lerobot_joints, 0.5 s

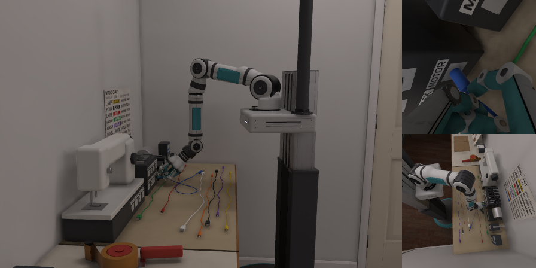R joints 32 69 110 -42 -46 -143, 570 -180 37, 72 11 -68, -64 49 -59, 18, tips 0 21 118, 9 -1 132, -15 -13 90, -8 7 132, -27 -9 146. Torso joints 814. Base. Camera 384 1657 561, -1 -99 -15, -100 1 0
{"j1.pos": 32.4, "j2.pos": 68.7, "j3.pos": 110.4, "j4.pos": -41.8, "j5.pos": -46.4, "j6.pos": -143.3, "grip.pos": 11, "thumb_x.pos": 0.0, "thumb_y.pos": 20.5, "thumb_z.pos": 118.3, "index_x.pos": 8.8, "index_y.pos": -0.8, "index_z.pos": 132.3, "middle_x.pos": -15.1, "middle_y.pos": -13.4, "middle_z.pos": 90.3, "ring_x.pos": -7.7, "ring_y.pos": 7.0, "ring_z.pos": 131.6, "little_x.pos": -26.8, "little_y.pos": -9.2, "little_z.pos": 146.5, "t1.pos": 813.8, "forward.pos": 0.0, "left.pos": 0.0, "turn_left.pos": 0.0}

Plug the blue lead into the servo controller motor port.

{"j1.pos": 32.6, "j2.pos": 68.8, "j3.pos": 110.7, "j4.pos": -41.9, "j5.pos": -46.7, "j6.pos": -143.6, "grip.pos": 15, "thumb_x.pos": 0.0, "thumb_y.pos": 28.3, "thumb_z.pos": 106.7, "index_x.pos": 9.5, "index_y.pos": -2.4, "index_z.pos": 132.2, "middle_x.pos": -15.0, "middle_y.pos": -14.6, "middle_z.pos": 90.6, "ring_x.pos": -7.8, "ring_y.pos": 8.3, "ring_z.pos": 131.4, "little_x.pos": -26.6, "little_y.pos": -9.2, "little_z.pos": 146.5, "t1.pos": 813.8, "forward.pos": 0.0, "left.pos": 0.0, "turn_left.pos": 0.0}
